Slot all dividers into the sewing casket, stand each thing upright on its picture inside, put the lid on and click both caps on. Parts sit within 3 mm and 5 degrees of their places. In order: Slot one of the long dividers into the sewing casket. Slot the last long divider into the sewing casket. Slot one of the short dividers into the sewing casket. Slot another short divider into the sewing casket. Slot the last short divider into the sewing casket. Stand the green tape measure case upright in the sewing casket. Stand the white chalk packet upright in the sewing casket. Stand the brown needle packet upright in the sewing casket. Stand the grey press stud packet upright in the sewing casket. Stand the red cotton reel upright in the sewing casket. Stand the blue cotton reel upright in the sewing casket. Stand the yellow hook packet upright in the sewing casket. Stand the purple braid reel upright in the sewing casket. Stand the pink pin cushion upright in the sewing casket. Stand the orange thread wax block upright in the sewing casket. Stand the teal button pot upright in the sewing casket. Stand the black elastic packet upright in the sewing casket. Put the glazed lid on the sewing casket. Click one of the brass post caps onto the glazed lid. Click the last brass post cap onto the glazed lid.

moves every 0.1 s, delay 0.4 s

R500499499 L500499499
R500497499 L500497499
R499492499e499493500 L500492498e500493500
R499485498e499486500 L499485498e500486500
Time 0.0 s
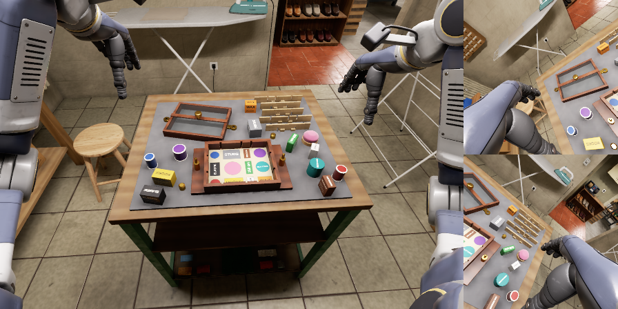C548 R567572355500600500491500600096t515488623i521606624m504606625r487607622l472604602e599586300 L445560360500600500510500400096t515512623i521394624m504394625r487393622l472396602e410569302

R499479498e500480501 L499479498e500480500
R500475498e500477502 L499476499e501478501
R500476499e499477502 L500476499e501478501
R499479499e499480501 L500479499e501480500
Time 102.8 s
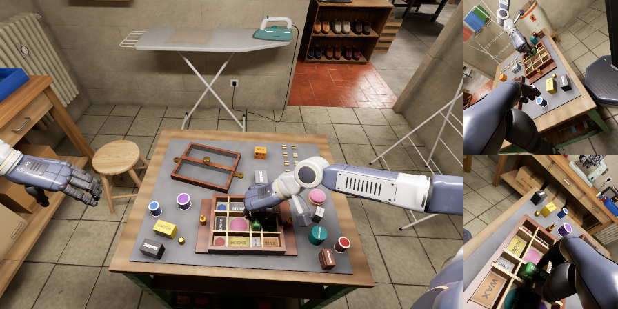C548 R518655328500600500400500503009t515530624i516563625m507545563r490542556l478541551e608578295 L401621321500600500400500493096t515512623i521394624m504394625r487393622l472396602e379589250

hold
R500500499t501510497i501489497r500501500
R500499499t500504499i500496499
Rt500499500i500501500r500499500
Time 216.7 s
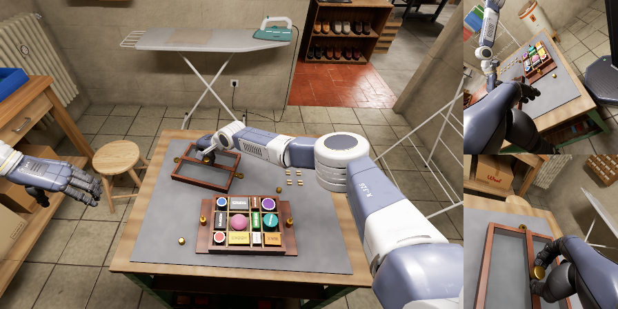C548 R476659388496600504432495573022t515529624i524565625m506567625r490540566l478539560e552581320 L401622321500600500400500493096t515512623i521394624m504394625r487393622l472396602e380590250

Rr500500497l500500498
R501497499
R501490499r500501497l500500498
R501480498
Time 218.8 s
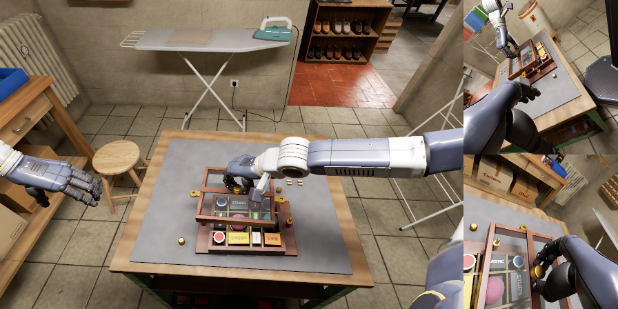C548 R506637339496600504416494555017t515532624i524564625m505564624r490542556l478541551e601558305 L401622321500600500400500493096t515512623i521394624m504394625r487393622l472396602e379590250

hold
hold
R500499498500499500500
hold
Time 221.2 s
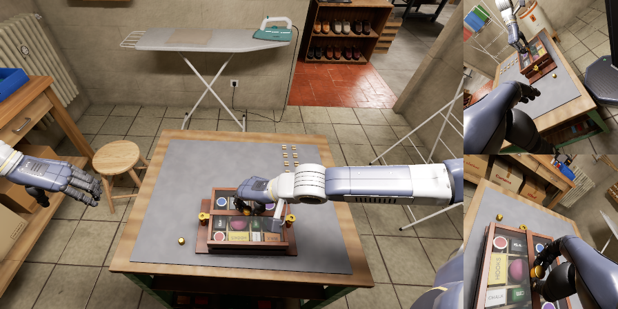C548 R511645329496600503414495551018t515532624i523564625m506564624r490543556l478542551e607565298 L401622321500600500400500493096t515512623i521394624m504394625r487393622l472396602e379590250

R500504499
R501504499
R501502499
hold
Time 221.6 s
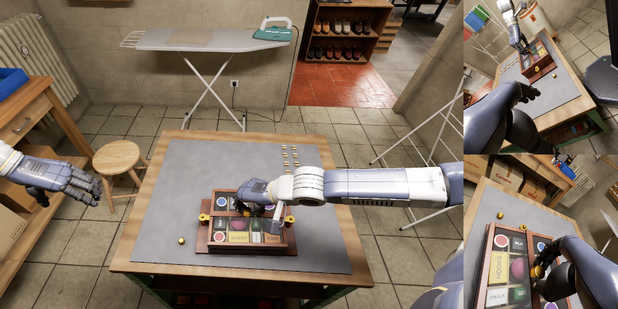C548 R511647329496600503414495551018t515532624i523564625m506564624r490543556l478542551e607567298 L401622321500600500400500493096t515512623i521394624m504394625r487393622l472396602e379590250

hold
R501501499t501510497i499494498m500496499
Rt500501500i500499500m500499500
Rt500498500i500502500m500502500
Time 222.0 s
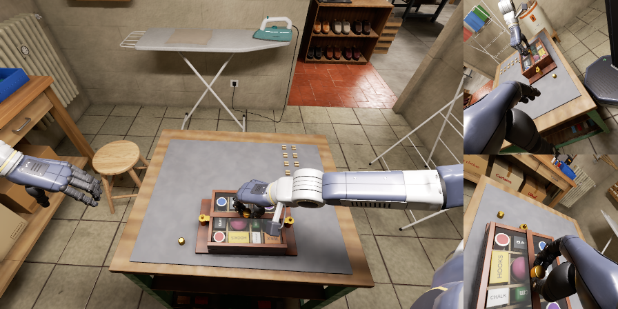C548 R511649329496600503414495551018t515532624i523564625m506564624r490543556l478542551e607569298 L401622321500600500400500493096t515512623i521394624m504394625r487393622l472396602e379590250

Rt500497500i500503500m500503500
Rt500497500i500504500m500504500
Rt500494500i500505500m500505500r500499502l500499501
Rr500497503l501498505
R500498498i500502500r500498506l501499503
R501491500t500498500r500499504l501498504
R503483502l501498503
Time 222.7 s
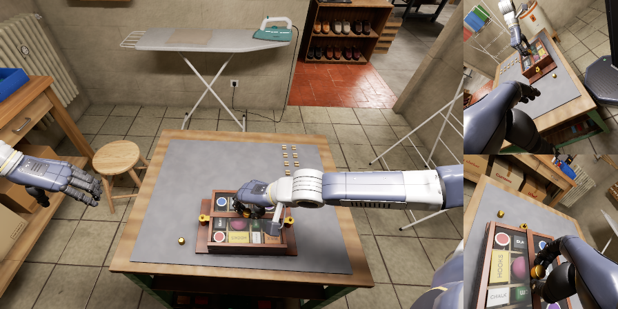C548 R512649329496600503414495551024t515528624i524568625m506567625r490543556l478542551e607569298 L401622321500600500400500493096t515512623i521394624m504394625r487393622l472396602e379590250

R510482509500505501500r500500502
R519485518500511501500t500501500i500499500m500499500r500500504l500500503e509487491
R527490526500516500500t500504500i500498500e509495489
R533496533500520500500t500500501i500499500e509502488
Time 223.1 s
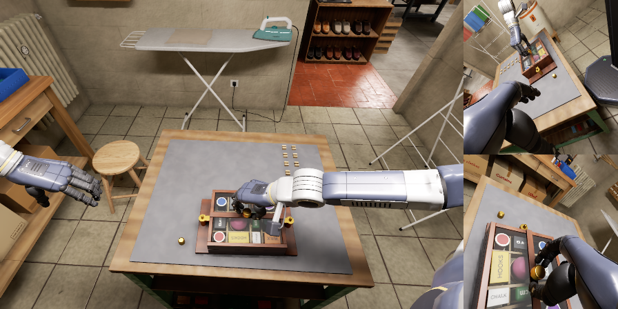C548 R512648329496600503414495551033t515523624i524571625m506571625r490540561l478540555e607568298 L401622321500600500400500493096t515512623i521394624m504394625r487393622l472396602e379590250

R536500537500522500500t500505500i500497500m500498500
R537501538500522500500t500499500i500500501m500499500
R535503537501521500500i500501500m500500501
R531507533501520500500i500501500
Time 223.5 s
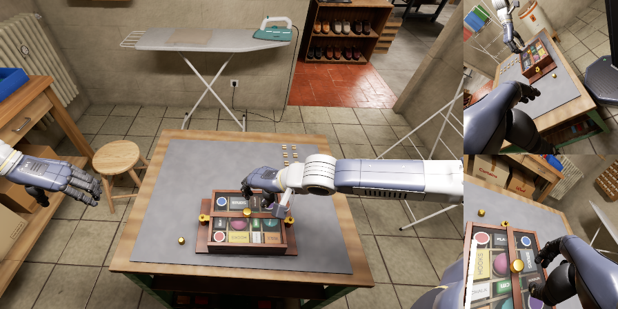C548 R519641337496600503423495563032t515524624i524570625m506571625r490540565l478539559e611562295 L401621321500600500400500493096t515512623i521394624m504394625r487393622l472396602e379590250

R523515523500515500500
R514523513500509500500e495520502
R506523506501505499500e495516503
R502518501e496514501
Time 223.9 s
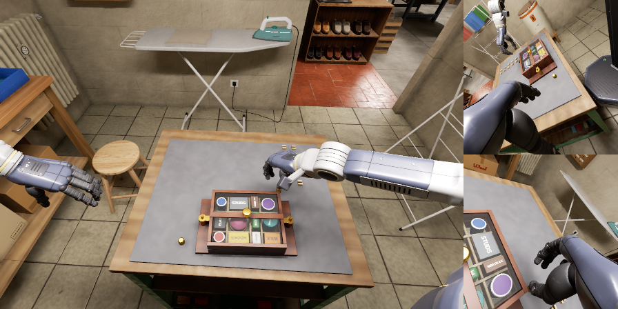C548 R535642355497600504448494585030t515525624i524569626m506570625r490540566l478539559e613566290 L401622321500600500400500493096t515512623i521394624m504394625r487393622l472396602e379590250

R500510499e498509500
Re499504500
hold
hold
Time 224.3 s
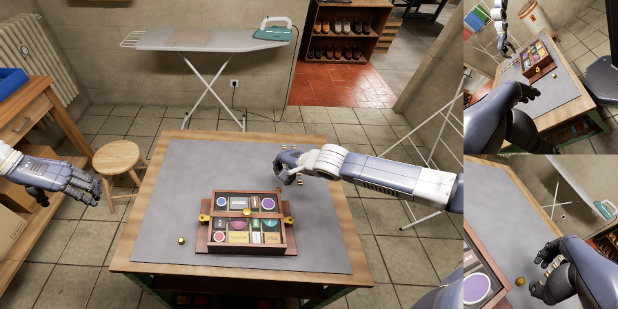C548 R542650362498600505463495593031t515524624i524570625m506570626r490540566l478539559e612574290 L401621321500600500400500493096t515512623i521394624m504394625r487393622l472396602e379590250

R501506499
R501513499
R500518499
R500519499
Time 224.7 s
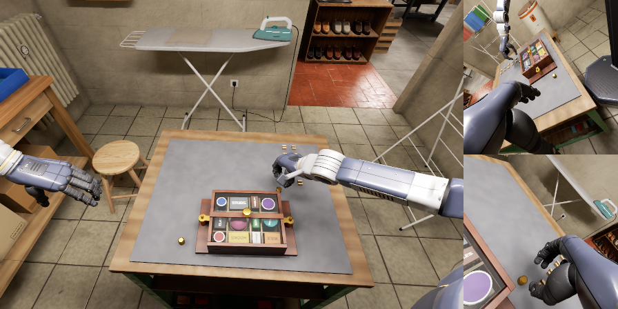C548 R542653362498600505463494593031t515524624i524570625m506570626r490540566l478539559e612577290 L401621321500600500400500493096t515512623i521394624m504394625r487393622l472396602e379590250

R500519499499500500500
R501518499
R501515499
R500511499
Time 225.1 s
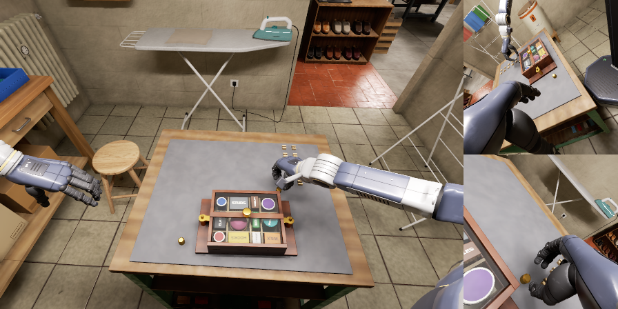C548 R542659362498600505463494593031t515524624i524570625m506570626r490540566l478539559e610582289 L401622321500600500400500493096t515512623i521394624m504394625r487393622l472396602e379590250

R500505499
hold
hold
Rt500508500i500491500m500491500
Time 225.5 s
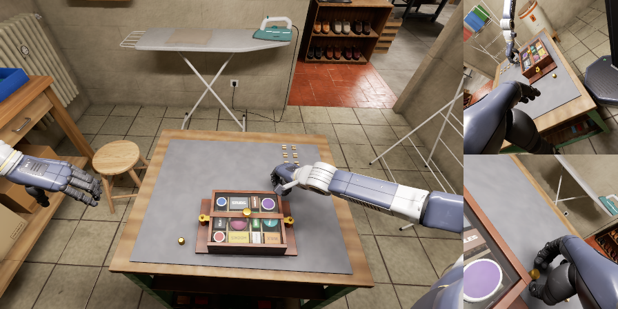C548 R542666362498600504463495593031t515524624i524570625m506570626r490540566l478539559e609586289 L401622321500600500400500493096t515512623i521394624m504394625r487393622l472396602e379590250

Rt500511500i500488500m500487500
Rt500511501i500491500m500492500
R500500499t501506498i499496498m500496498
Rt502516494i498493497m500493496r500500498l501500498
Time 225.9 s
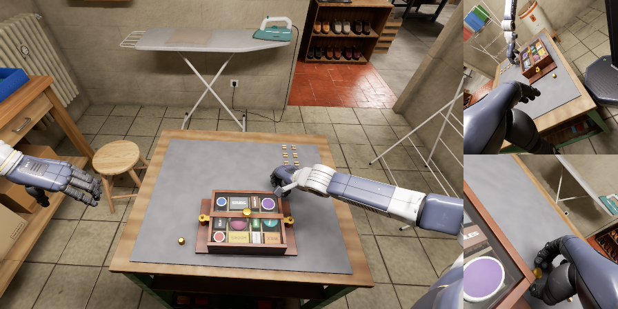C548 R542668362498600504463495593031t515524624i524570626m506570626r490540566l478539559e608587289 L401622321500600500400500493096t515512623i521394624m504394625r487393622l472396602e379590250

Rt503525489i498488495m499488494r500500497
Ri498487496l501501497
Rt502524490i498486495m499488494r500500497
Rr500500497l501500498
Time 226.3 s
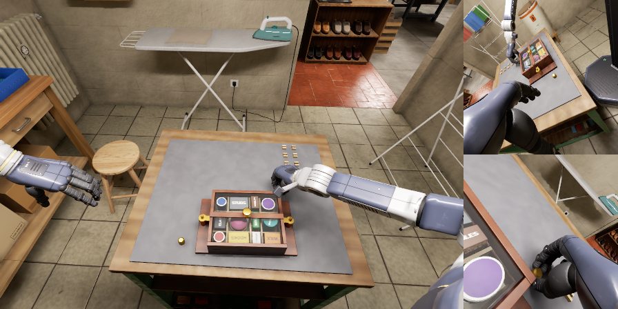C548 R542668362498600504463495593013t515533624i524560625m506560625r490540566l478539559e608587289 L401622321500600500400500493096t515512623i521394624m504394625r487393622l472396602e379590250

Rl500500498
Rr500500497l500500498
R501494499
R501485499i497486495r500501497l500501498e503488503
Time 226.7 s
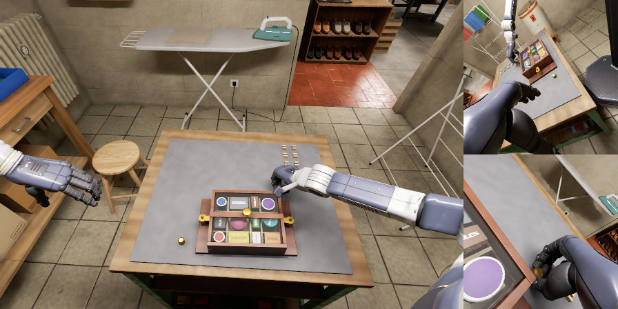C548 R542668362498600504463495593009t515535623i524560625m505559625r490540562l479540556e608587289 L401622321500600500400500493096t515512623i521394624m504394625r487393622l472396602e379590250

R500475499e505481504
R500466499e507475504
R501457496500501500500r500501499l500501498e509471501
R501450490500503500500e510472496
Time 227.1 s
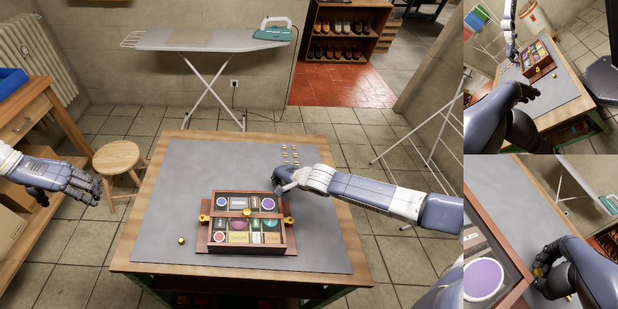C548 R542666362498600504463495593009t515535623i524560625m505559624r490540559l479540554e609587289 L401622321500600500400500493096t515512623i521394624m504394625r487393622l472396602e379590250

R502457475500505500500e513480486
R503475455500507500500m500489495r499501499e516496474
R505490444500508500500e516509466
R505499442500508500500e514516463
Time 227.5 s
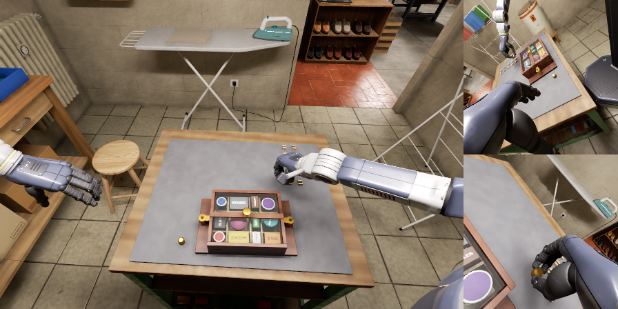C548 R542649361498600505465495593009t515535623i524559625m505559624r490541557l478541552e612576289 L401621321500600500400500493096t515512623i521394624m504394625r487393622l472396602e379590250

R504509450500507500500e508520467
R502520464500505500500
R501525479
R500523491
